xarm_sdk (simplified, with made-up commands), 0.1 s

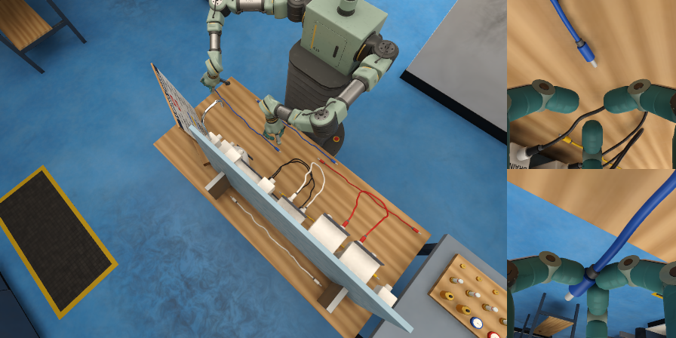R 453 -481 81, 7 -36 -93, 100 0 7, 9, tips 0 -15 132, 9 7 131, -5 9 131. L 454 43 106, 6 29 -95, -100 -1 -7, 24, tips 0 20 132, 17 -10 132, -18 -9 133. Base. Camera 906 400 1301, -20 -26 -94, -69 72 -5
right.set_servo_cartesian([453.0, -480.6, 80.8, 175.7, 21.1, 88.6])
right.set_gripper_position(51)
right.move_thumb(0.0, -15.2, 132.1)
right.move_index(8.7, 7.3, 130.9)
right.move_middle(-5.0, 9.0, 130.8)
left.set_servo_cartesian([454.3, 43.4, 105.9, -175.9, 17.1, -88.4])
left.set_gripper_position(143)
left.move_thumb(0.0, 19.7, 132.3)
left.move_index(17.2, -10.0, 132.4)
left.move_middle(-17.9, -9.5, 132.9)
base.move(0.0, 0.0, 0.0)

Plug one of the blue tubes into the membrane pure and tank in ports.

right.set_servo_cartesian([453.1, -480.5, 80.6, 175.7, 21.1, 88.6])
right.set_gripper_position(0)
right.move_thumb(0.0, -4.6, 126.0)
right.move_index(-0.2, 0.0, 123.6)
right.move_middle(0.8, -0.3, 124.0)
left.set_servo_cartesian([456.4, 44.4, 93.6, -175.9, 17.1, -88.4])
left.set_gripper_position(142)
left.move_thumb(0.0, 19.6, 132.3)
left.move_index(17.6, -9.6, 132.2)
left.move_middle(-18.4, -9.5, 132.9)
base.move(0.0, 0.1, 0.0)
